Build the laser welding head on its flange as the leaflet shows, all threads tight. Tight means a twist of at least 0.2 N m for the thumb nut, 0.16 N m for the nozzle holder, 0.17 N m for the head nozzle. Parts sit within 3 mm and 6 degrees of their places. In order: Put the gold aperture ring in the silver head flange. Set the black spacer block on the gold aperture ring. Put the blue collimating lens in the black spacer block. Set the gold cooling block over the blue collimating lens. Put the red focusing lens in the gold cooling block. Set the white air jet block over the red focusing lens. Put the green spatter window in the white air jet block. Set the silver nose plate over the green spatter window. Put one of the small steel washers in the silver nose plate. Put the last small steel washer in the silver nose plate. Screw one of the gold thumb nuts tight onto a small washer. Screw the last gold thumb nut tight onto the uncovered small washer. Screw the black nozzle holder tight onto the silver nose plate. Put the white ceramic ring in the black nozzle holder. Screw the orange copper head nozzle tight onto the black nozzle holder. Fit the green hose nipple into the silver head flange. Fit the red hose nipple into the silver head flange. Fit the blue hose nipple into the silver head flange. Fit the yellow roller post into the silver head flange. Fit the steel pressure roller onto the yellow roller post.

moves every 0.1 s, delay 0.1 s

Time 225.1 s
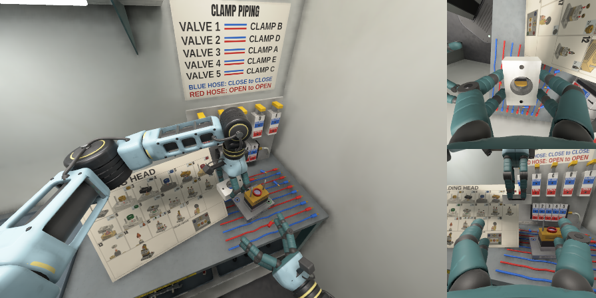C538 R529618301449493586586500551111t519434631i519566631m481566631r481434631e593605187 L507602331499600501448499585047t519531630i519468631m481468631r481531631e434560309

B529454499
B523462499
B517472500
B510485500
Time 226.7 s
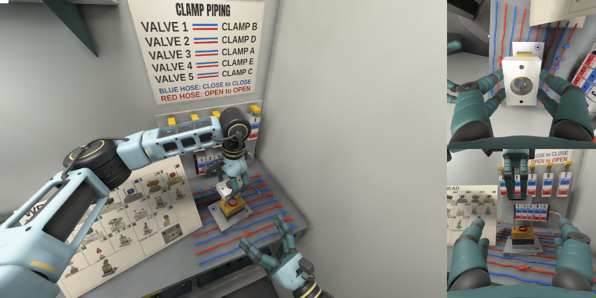C538 R529618301449493586586500551111t519434631i519566631m481566631r481434631e594605188 L507603331499600501448499585047t519531630i519468631m481468631r481531631e435560309

L502507504
L502509505
L502510506
L502511506
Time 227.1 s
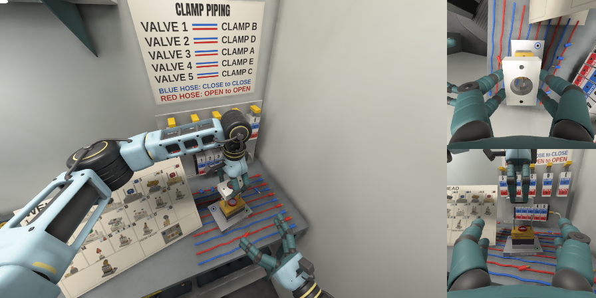C538 R529618301449493586586500551111t519434631i519566631m481566631r481434631e594605188 L508605333499600501448499585047t519531630i519468631m481468631r481531631e436561309

L502511505
L501511504501501499500
L500510502
L500509501
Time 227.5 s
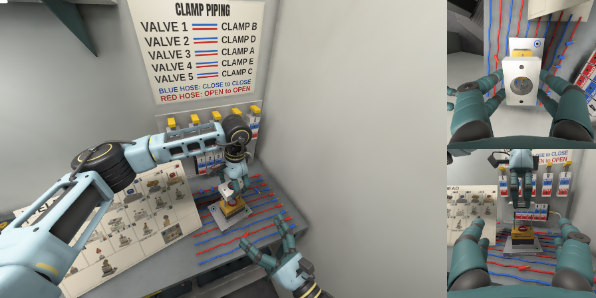C538 R529618301449493586586500551111t519434631i519566631m481566631r481434631e594605188 L509609335499600501448499586047t519531630i519468631m481468631r481531631e437563309

L499507500500500500500
L500505500
hold
L500501499
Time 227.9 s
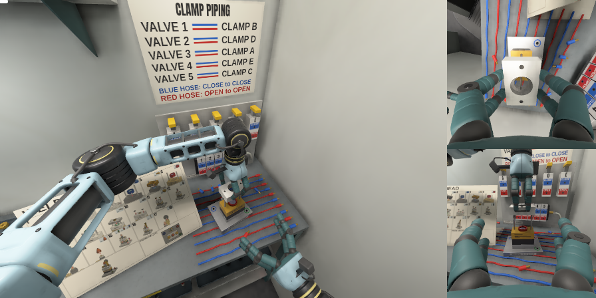C538 R529618301449493586586500551111t519434631i519566631m481566631r481434631e594605188 L509612335499600501449499586047t519531630i519468631m481468631r481531631e437564309

hold
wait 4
L500499500
L499500499
L499501499
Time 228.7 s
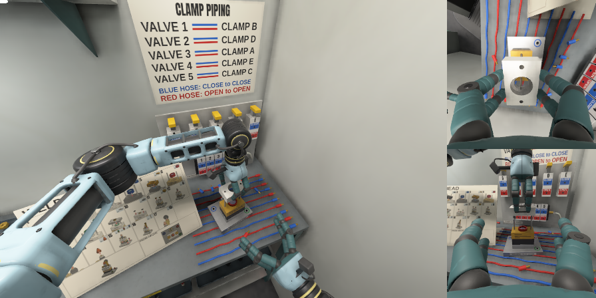C538 R529618301449493586586500551111t519434631i519566631m481566631r481434631e594605188 L509612335499600501448499586047t519531630i519468631m481468631r481531631e437564309

hold
L499502499
hold
L500502499
